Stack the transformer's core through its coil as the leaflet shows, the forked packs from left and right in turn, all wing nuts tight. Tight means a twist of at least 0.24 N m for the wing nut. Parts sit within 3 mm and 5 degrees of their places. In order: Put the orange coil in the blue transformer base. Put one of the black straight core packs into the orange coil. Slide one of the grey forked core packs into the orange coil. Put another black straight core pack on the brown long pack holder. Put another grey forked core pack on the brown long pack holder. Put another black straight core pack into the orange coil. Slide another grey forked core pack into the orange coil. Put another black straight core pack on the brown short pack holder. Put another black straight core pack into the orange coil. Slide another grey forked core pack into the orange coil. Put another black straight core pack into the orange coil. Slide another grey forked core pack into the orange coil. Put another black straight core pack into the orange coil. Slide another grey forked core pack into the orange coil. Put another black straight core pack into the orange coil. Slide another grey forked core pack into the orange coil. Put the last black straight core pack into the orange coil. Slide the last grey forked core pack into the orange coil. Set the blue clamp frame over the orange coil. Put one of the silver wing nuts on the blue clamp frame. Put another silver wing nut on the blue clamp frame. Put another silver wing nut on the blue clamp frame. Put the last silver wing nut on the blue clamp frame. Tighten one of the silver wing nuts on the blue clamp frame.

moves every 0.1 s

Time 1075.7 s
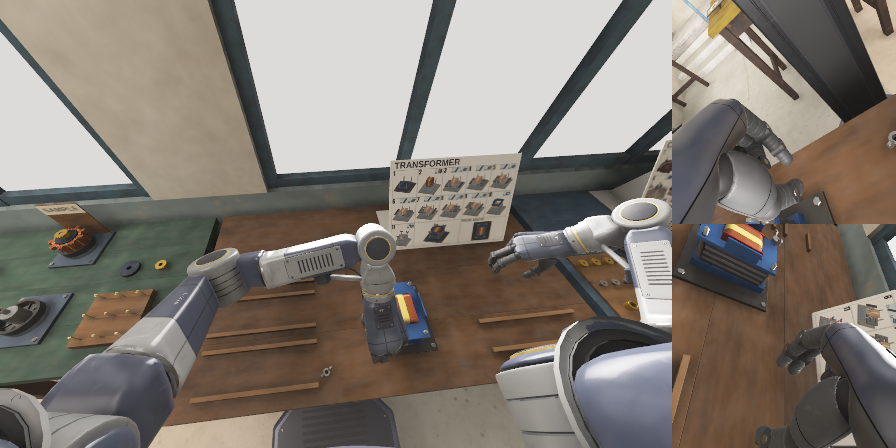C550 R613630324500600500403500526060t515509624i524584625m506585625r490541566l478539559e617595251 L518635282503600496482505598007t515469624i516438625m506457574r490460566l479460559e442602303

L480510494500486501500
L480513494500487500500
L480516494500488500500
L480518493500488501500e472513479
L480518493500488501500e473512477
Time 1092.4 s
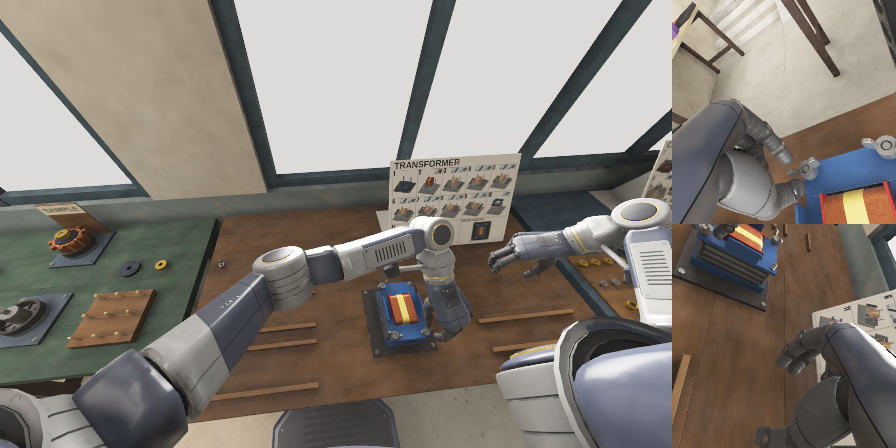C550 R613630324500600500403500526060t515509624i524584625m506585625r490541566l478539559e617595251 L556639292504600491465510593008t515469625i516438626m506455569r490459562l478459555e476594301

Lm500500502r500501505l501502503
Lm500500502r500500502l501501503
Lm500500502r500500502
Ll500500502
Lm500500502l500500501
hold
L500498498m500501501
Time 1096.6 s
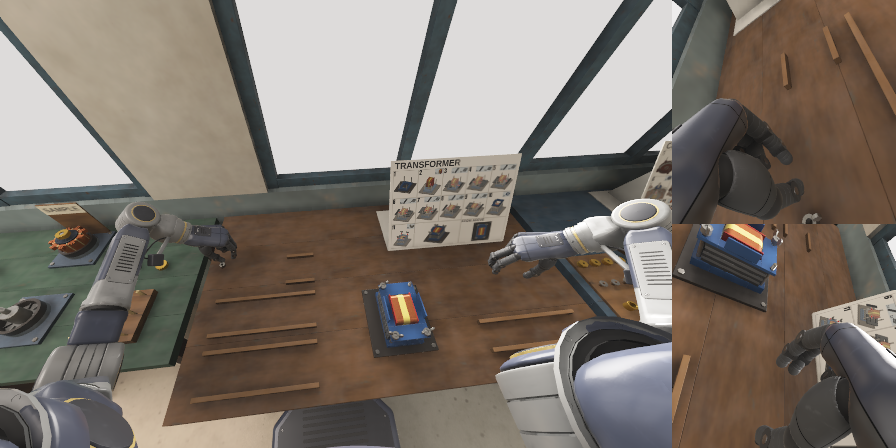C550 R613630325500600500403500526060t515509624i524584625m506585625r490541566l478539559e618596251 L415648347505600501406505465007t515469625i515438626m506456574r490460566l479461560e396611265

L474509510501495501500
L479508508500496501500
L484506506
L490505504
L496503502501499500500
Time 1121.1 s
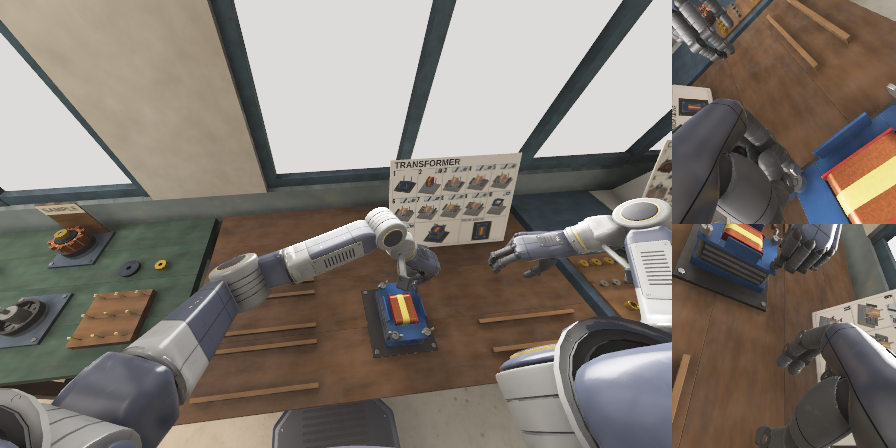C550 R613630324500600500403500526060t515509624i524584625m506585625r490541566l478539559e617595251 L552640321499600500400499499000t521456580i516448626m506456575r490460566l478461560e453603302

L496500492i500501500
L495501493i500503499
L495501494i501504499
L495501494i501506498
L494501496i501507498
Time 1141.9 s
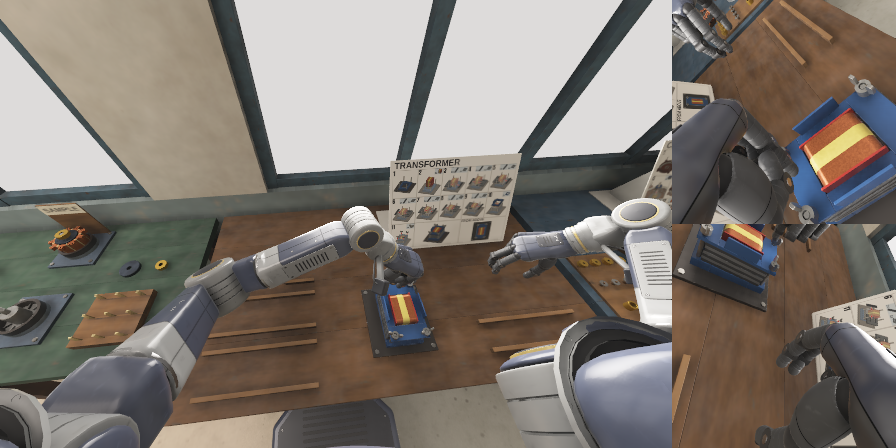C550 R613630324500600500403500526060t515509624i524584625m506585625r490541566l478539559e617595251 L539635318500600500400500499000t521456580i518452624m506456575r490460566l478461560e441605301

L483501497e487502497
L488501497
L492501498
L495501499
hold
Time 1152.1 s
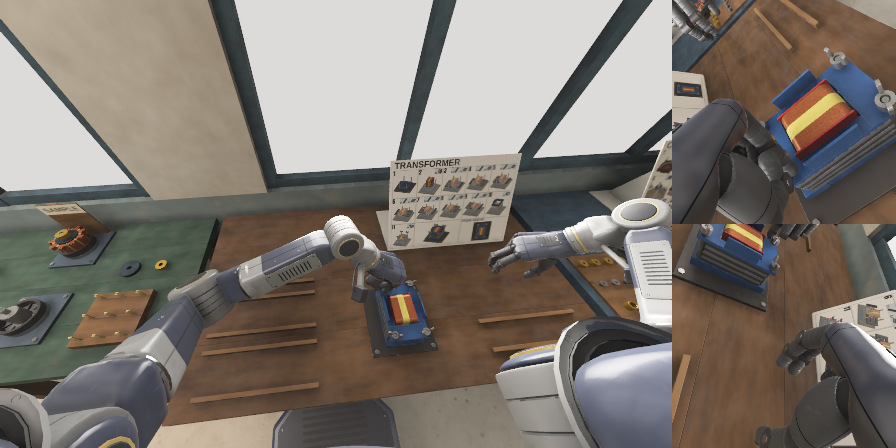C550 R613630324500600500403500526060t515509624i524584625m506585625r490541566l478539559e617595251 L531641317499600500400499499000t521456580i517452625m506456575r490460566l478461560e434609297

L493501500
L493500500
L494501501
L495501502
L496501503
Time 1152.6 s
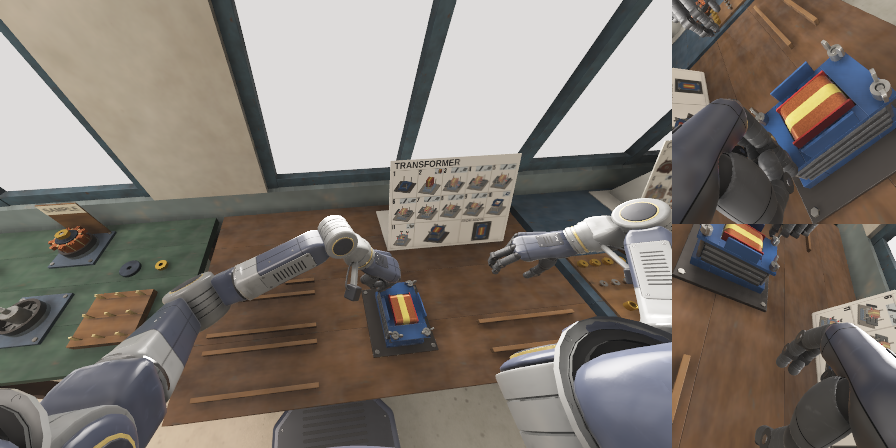C550 R613630324500600500403500526060t515509624i524584625m506585625r490541566l478539559e617595251 L528641318499600500400499499000t521456580i517452625m506456575r490460566l478461560e432610296

L496500504
L496500504i500501500
L496501504i500499500
L498501504i500500501
L500500505
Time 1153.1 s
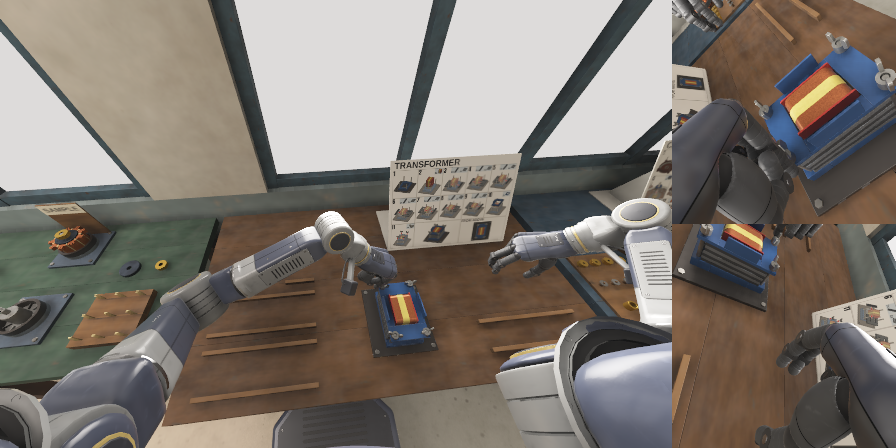C550 R613630324500600500403500526060t515509624i524584625m506585625r490541566l478539559e617595251 L527641320499600500400499499000t521456580i518454624m506456575r490460566l478461560e431610296

L501500506
L501501506
L502501506i499495502
L503500506
L504500505
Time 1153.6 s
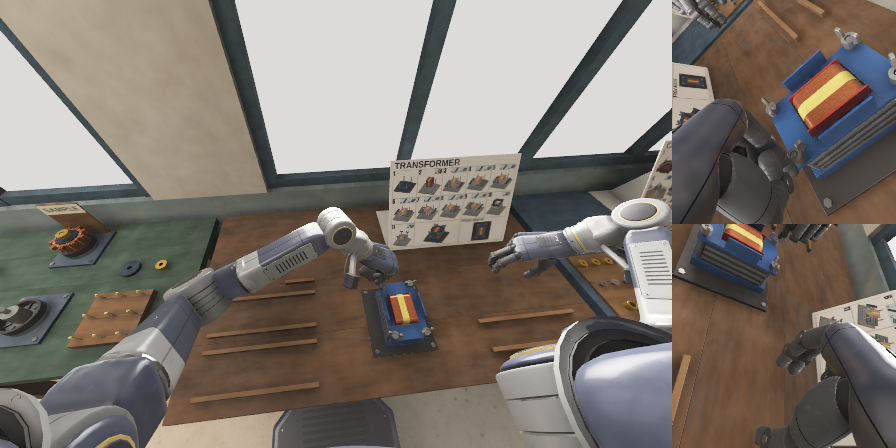C550 R613630325500600500403500526060t515509624i524584625m506585625r490541566l478539559e617595251 L528641323499600500400499499000t521456580i518454624m506456575r490460566l478461560e433608297

L505501503i499497501
L505501503
L505500502
L506501500i499495501
L506501498
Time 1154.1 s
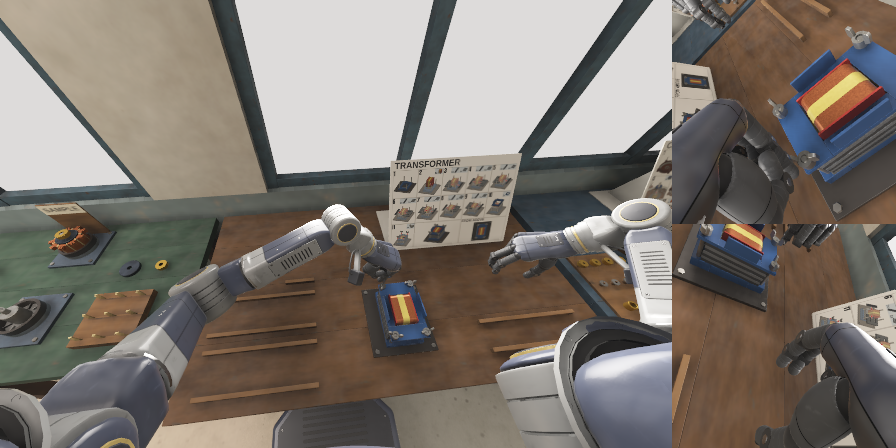C550 R613630324500600500403500526060t515509624i524584625m506585625r490541566l478539559e617595251 L531641325499600500400499499000t521456580i518456623m506456575r490460566l478461560e436607298

L506501498i499494502
L506501497i498491503
L505501497i498491503
L503501497i498492502
Li500501500
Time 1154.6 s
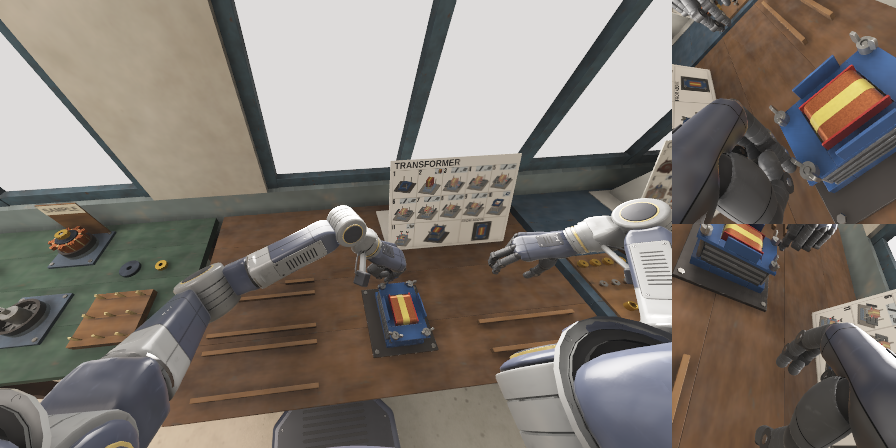C550 R613630324500600500403500526060t515509624i524584625m506585625r490541566l478539559e617595251 L533641324499600500400499499000t521456580i516446626m506456575r490460566l478461560e437607299

Li501505498
Li501507498
L497501499499500497500i501507498
L494500500498501490500i501508497
L492500501498501484500i501508497e483516483
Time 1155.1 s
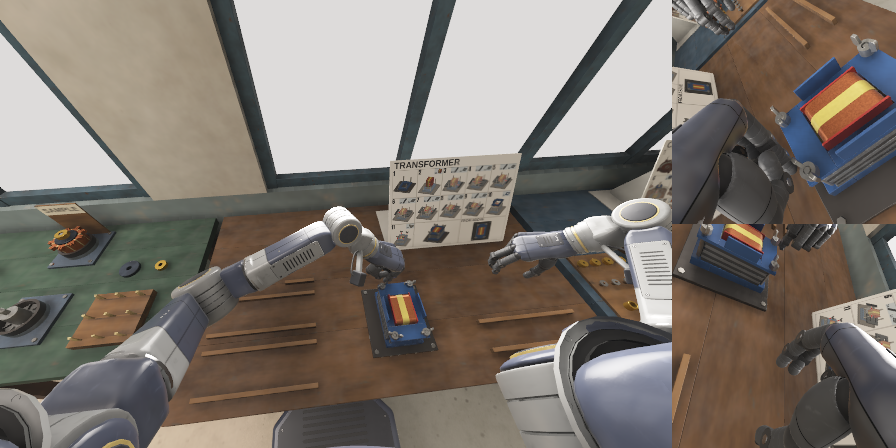C550 R613630324500600500403500526060t515509624i524584625m506585625r490541566l478539559e617595251 L532641324506600499400506500000t521456580i517452624m506456575r490460566l478461560e435610296

L492501500497501482500i500503499
L493502501497501483500i500499501
L494502501497501483500i499497502
L496502500498500486500
L500501498
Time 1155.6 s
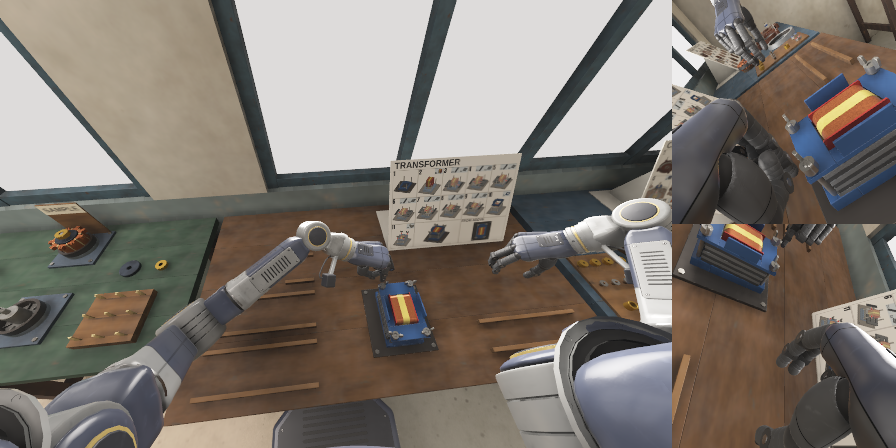C550 R613630324500600500403500526060t515509624i524584625m506585625r490541566l478539559e617595251 L531641325536593493407536500000t521456580i517453624m506456575r490460566l478461560e429620284

L504500497
L505500496
L504501496
L502501495
L502501493
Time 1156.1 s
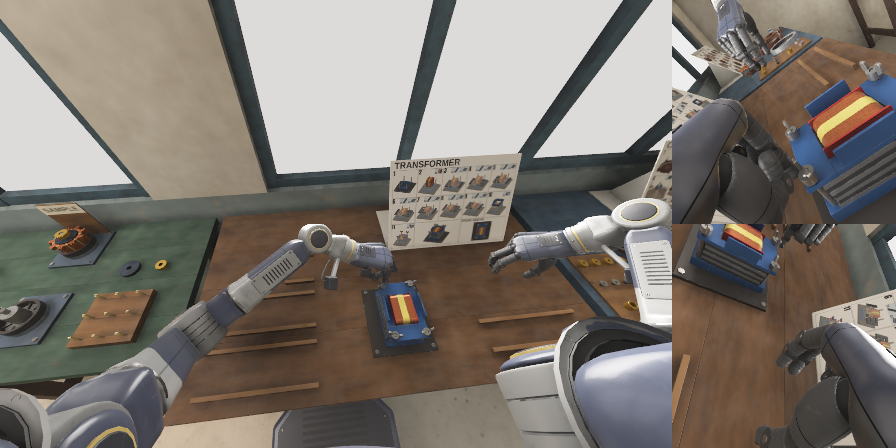C550 R613630324500600500403500526060t515509624i524584625m506585625r490541566l478539559e617595251 L533641324537593494407537500000t521456580i518455624m506456575r490460566l478461560e430620284

L502501492
L501501491i500497501
L500501490
L500501490i500497501
L499501491
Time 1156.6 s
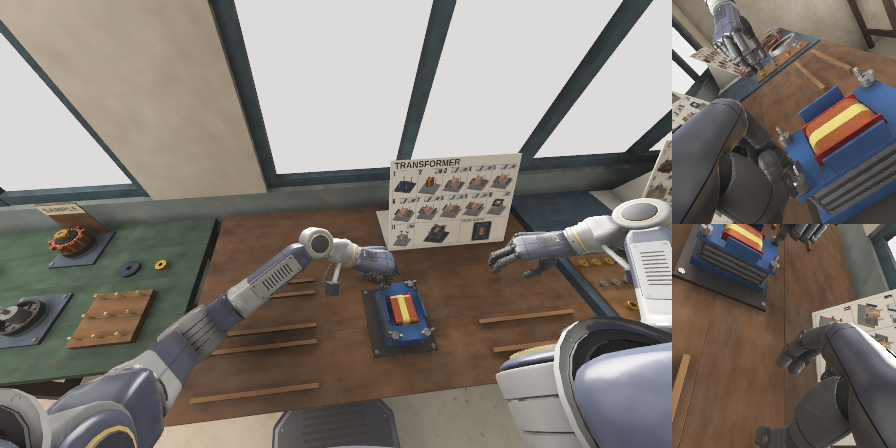C550 R613630324500600500403500526060t515509624i524584625m506585625r490541566l478539559e617595251 L534641321537593494407537500000t521456580i517452625m506456575r490460566l478461560e430621282

L497501492
L496501492
L496501493i500501500
L495501494
L494501495i500503499
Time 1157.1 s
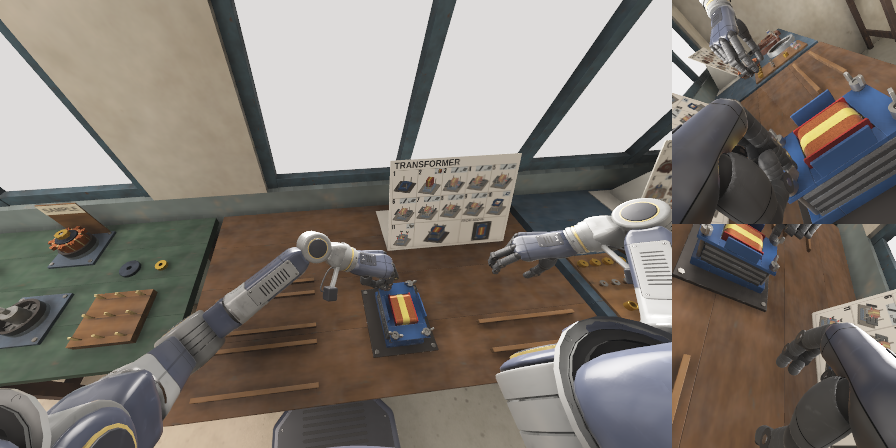C550 R613630324500600500403500526060t515509624i524584625m506585625r490541566l478539559e617595251 L532641318537593494407537499000t521456580i517448626m506456575r490460566l478461560e429623280

L494501495i500503499
L494501496
L493501498i500504499
L493501499
L494501500
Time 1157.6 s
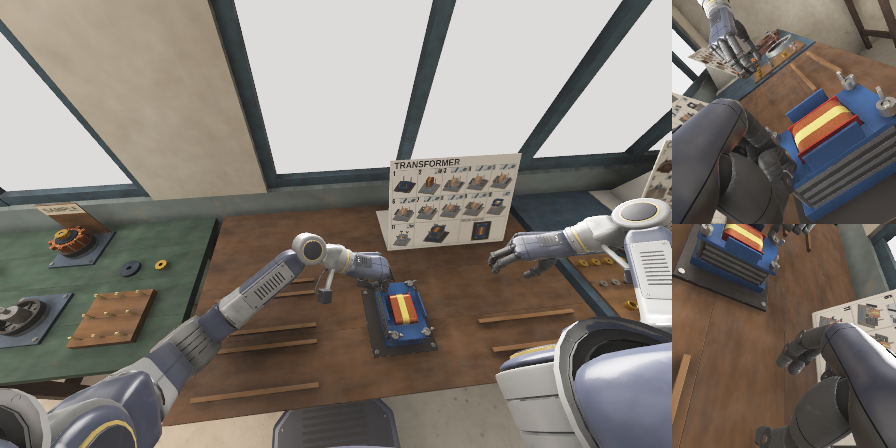C550 R613630324500600500403500526060t515509624i524584625m506585625r490541566l478539559e617595251 L530641317537593493407537500000t521456580i517448626m506456575r490460566l478461560e427624278

L494501502i501507498
L494501504
L494500505i501506498
L494500506
L495500508i501506498
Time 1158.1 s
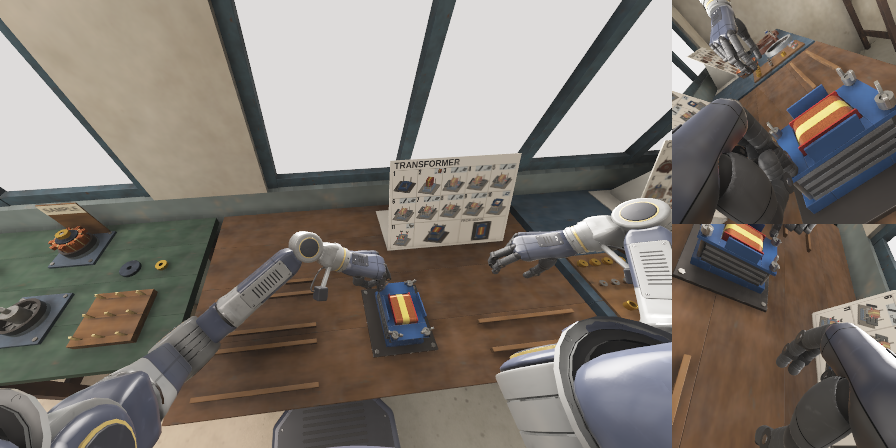C550 R613630325500600500403500526060t515509624i524584625m506585625r490541566l478539559e617595251 L528641319537593493407537500000t521456580i517453624m506456575r490460566l478461560e427623278

L498500507500500499500
L499500507i500502499
L499500507e499494508
L500500507i500501499
L501500507i500501499
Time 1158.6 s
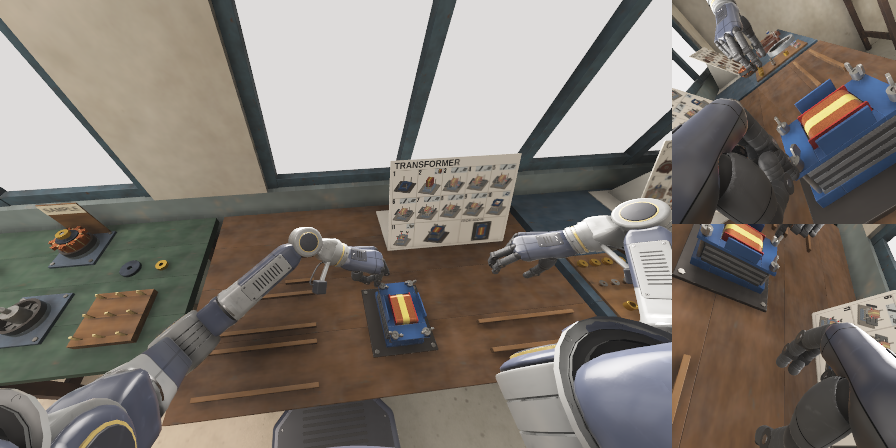C550 R613630325500600500403500526060t515509624i524584625m506585625r490541566l478539559e617595251 L528641322537592493407538500000t521457580i518457623m506456575r490460566l478461560e427622281

L503500506
L503500505i500499500
L503501504i499498501
L504501502i499497501
L505501501
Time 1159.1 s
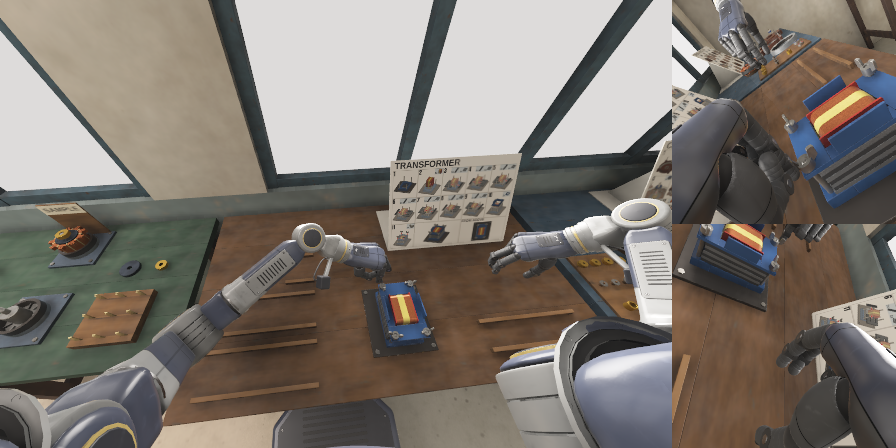C550 R613630325500600500403500526060t515509624i524584625m506585625r490541566l478539559e617595251 L529641325538592493407538500000t521457581i518457623m506456575r490460566l478461560e428621283

L506501501i499496501
L506501500
L506501498i499495502
L505501497i499494502
L503501497
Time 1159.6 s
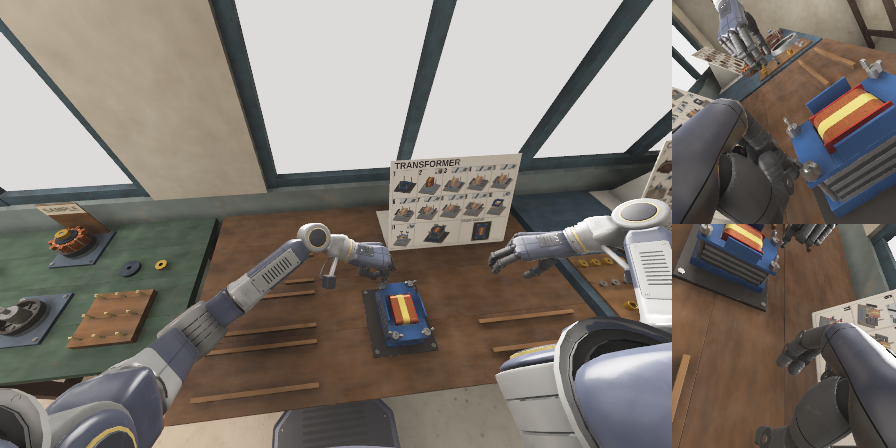C550 R613630324500600500403500526060t515509624i524584625m506585625r490541566l478539559e617595251 L532641325538592493407538500000t521457580i518456623m506456575r490460566l478461560e430620284

Li498493502
hold
Li498493502
Li498493502
L502501496i498492502
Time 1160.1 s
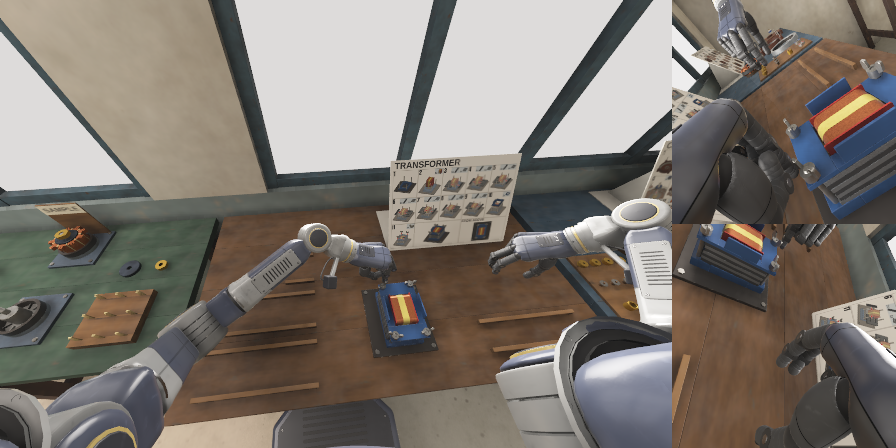C550 R613630324500600500403500526060t515509624i524584625m506585625r490541566l478539559e617595251 L533642325538592493407538500000t521456580i517454624m506456575r490460566l478461560e430620284

L503501494i498492502
L503500493i498492502
L503500493500500500500i498492502
L503500492i498492502
L501500491
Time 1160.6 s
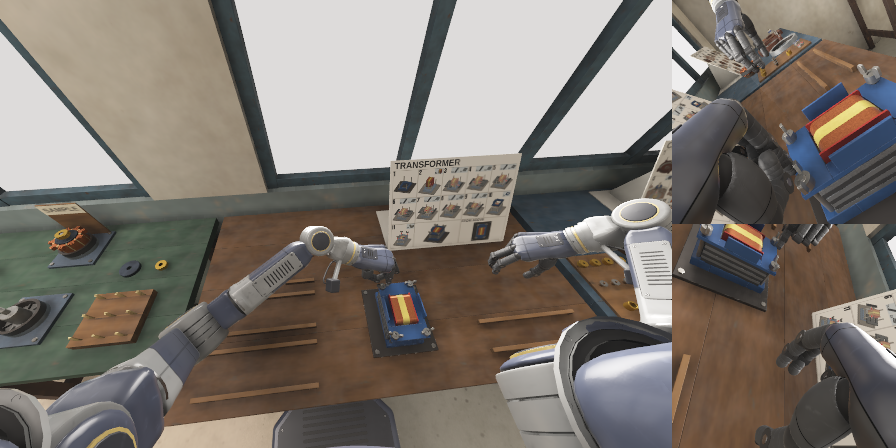C550 R613630324500600500403500526060t515509624i524584625m506585625r490541566l478539559e617595251 L534641322538592493407538500000t521456580i517450625m506456575r490460566l478461560e431621283

L500500491
L499501492i499497500
L498501493
L497501494
L496501494i499499500
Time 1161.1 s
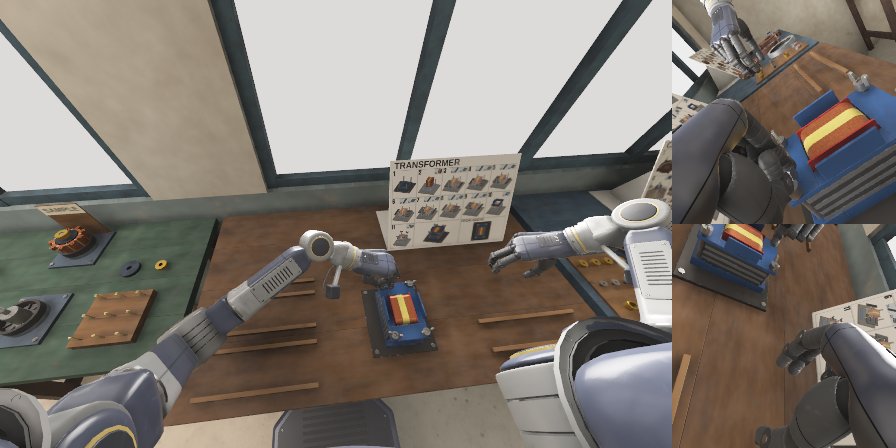C550 R613630324500600500403500526060t515509624i524584625m506585625r490541566l478539559e617595251 L534641319538592493407538500000t521456580i516447626m506456575r490460566l478461560e430622281

L495501494i500501499
L495501495i500500499
L495500495i500501499
L494500496
L493501497
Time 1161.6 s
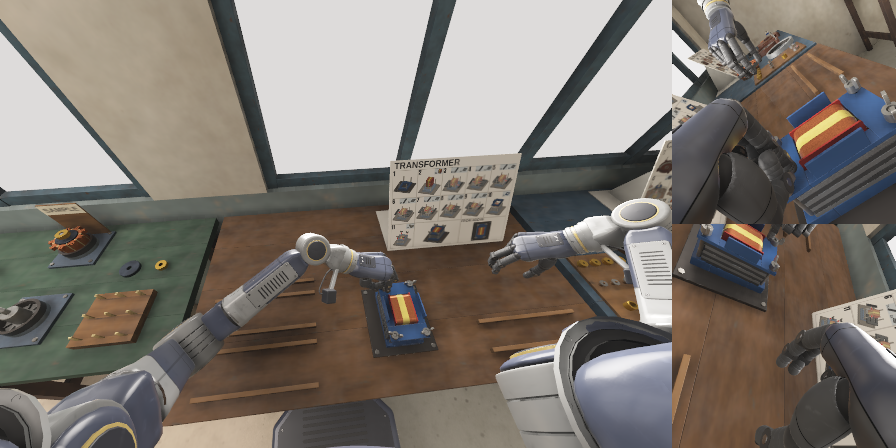C550 R613630324500600500403500526060t515509624i524584625m506585625r490541566l478539559e617596251 L532641317538592493407538500000t521456580i517449625m506456575r490460566l478461560e428623279

L493501498
L493501499
L493501500
L493501502
L494501503
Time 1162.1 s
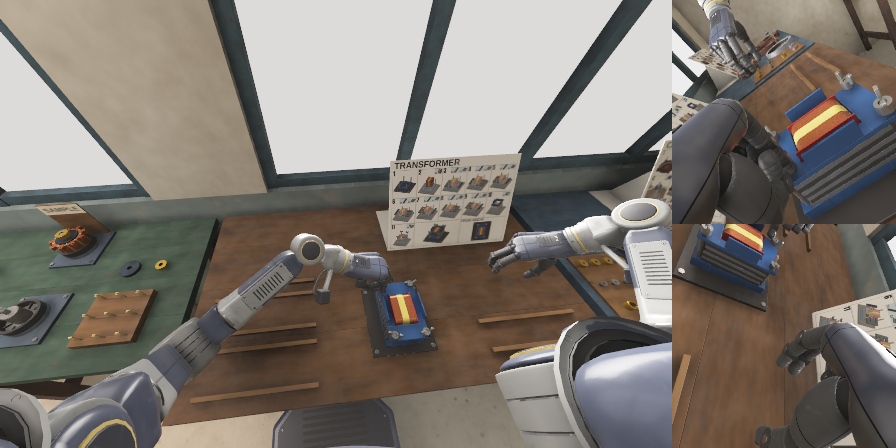C550 R613630325500600500403500526060t515509624i524584625m506585625r490541566l478539559e617595251 L529641317538592493407538500000t521456580i517449625m506456575r490460566l478461560e427624277

L495501504
L496501505i499499500e497496506
L496501506
L499501499
hold
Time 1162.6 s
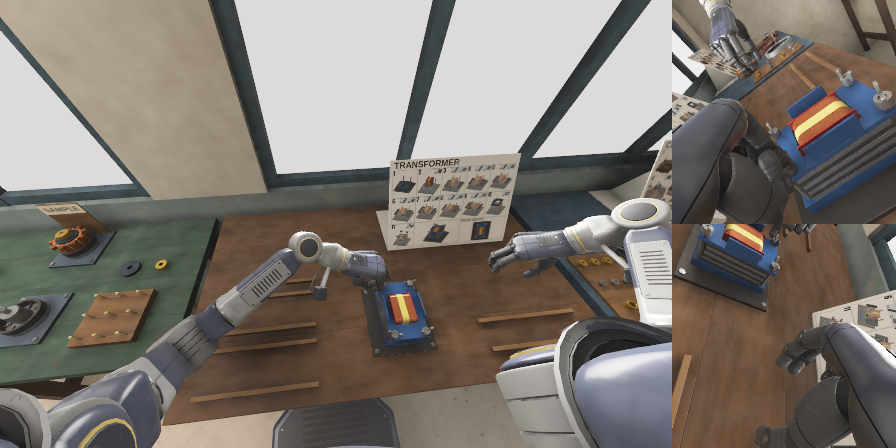C549 R613630325500600500403500526060t515509624i524584625m506585625r490541566l478539559e617595252 L528642318538592493407538500000t521456580i517451625m506456575r490460566l478461560e426623278

L500501499500500500500i500499500
L500500499
hold
hold
L499499499i500498501
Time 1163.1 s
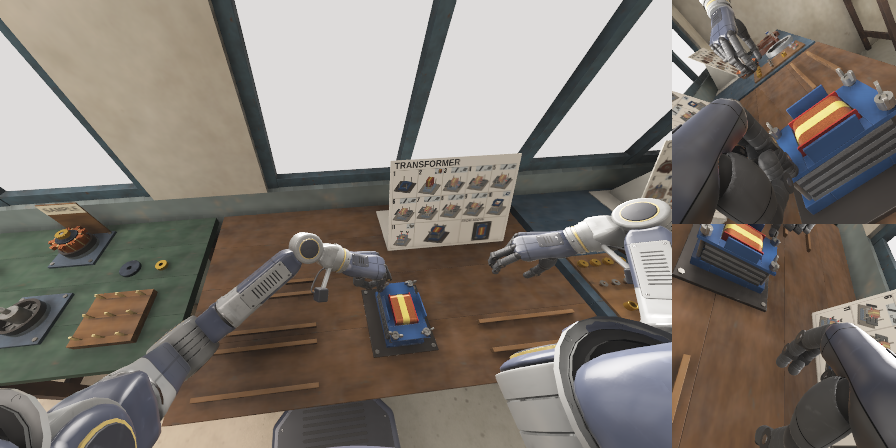C550 R613630324500600500403500526060t515509624i524584625m506585625r490541566l478539559e617595251 L528641318537592493407537500000t521456580i517453624m506456575r490460566l478461560e426623278

L499497499
L499495499
L500493498i499500500
L500492496
L500492494
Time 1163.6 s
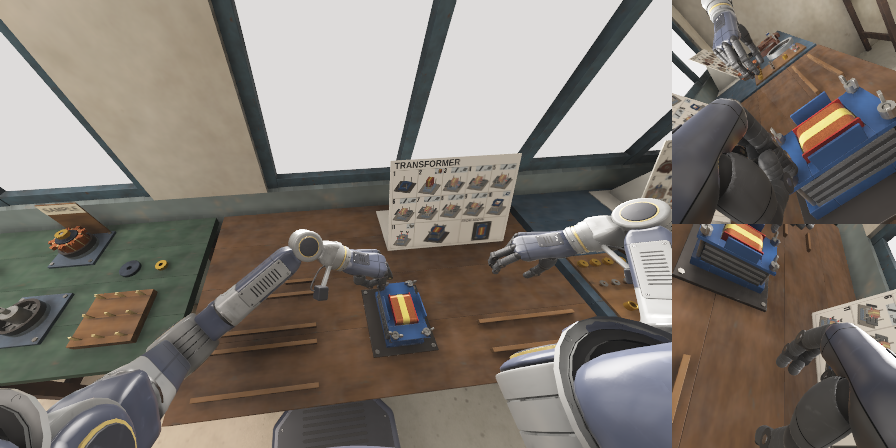C550 R613630324500600500403500526060t515509624i524584625m506585625r490541566l478539559e617595251 L528638317537592493407537500000t521456580i517452625m506456575r490460566l478461560e426623279

L501493491
L502494488
L504496484
L505499480
L505501477
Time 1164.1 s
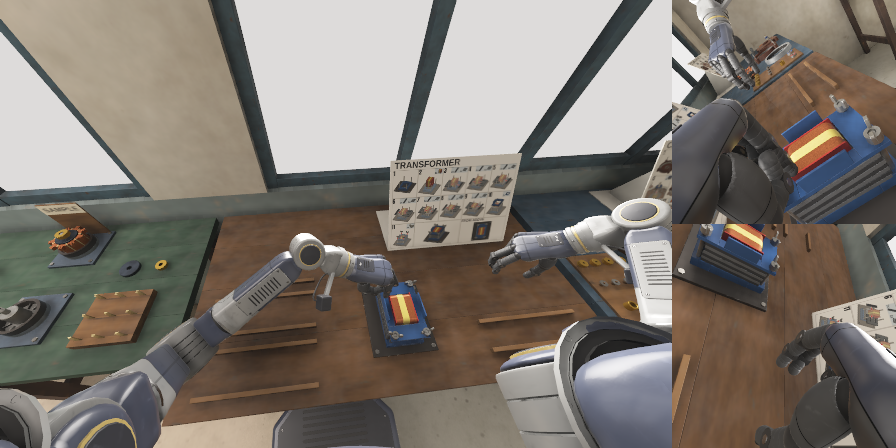C550 R613630324500600500403500526060t515509624i524584625m506585625r490541566l478539559e617595251 L530635310537592493407537500000t521456580i517452625m506456575r490460566l478461560e427624276

L505501476
L506501476
L507502476
L506502478
L504502482
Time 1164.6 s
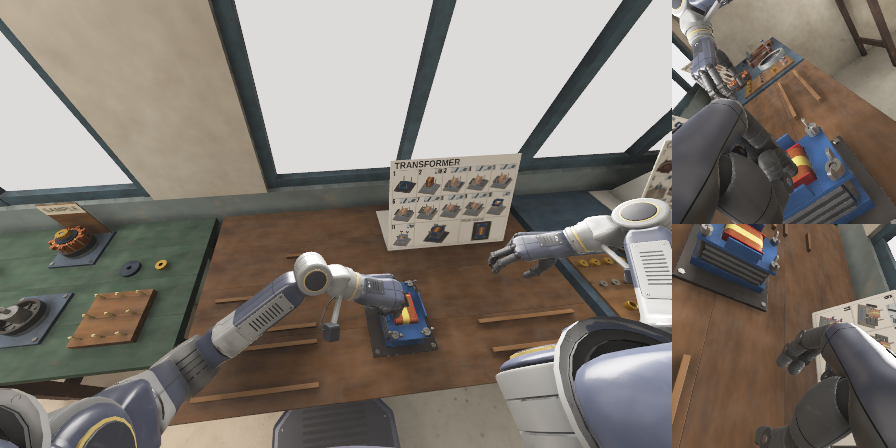C550 R613630325500600500403500526060t515509624i524584625m506585625r490541566l478539559e617595251 L534636298538592493407538500000t521456580i517452625m506456575r490460566l478461560e428628270

L502501486
L501501490
L500501495
hold
hold
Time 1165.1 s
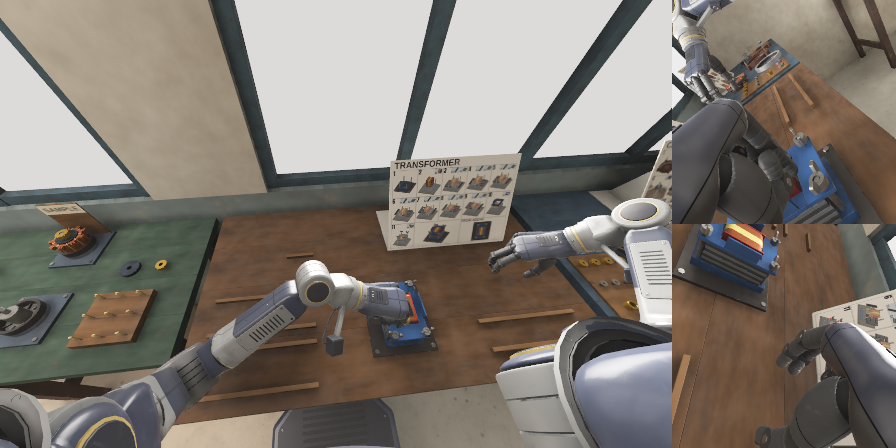C550 R613630325500600500403500526060t515509624i524584625m506585625r490541566l478539559e617595251 L535636294537592493407538500000t521456580i517452625m506456575r490460566l478461560e429629267

L499502499
L499504499
L500506499
L500507500
L500506500
